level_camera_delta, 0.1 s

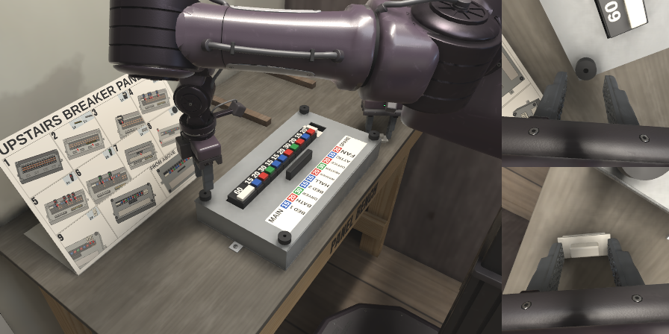R 343 729 987, 0 100 0, -100 0 5, 46. L -106 625 695, 0 100 0, 44 0 -90, 38. Base. Camera 1572, -1 65 76, 100 1 0

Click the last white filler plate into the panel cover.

R500503500500500500460 L500500500500500500500 B500500500
